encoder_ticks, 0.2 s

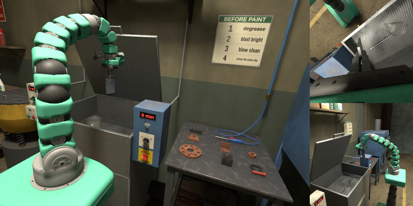R joints 33 1 -25 14 54 36 16, 496 95 458, 0 -1 -100, 39 92 -1, 5. Torso joints 435. Camera -340 -480 653, 90 30 -31, 34 -94 7
2426,2060,1759,2211,2660,2454,2230,5,435

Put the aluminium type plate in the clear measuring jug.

2413,2081,1750,2185,2669,2453,2293,3,435
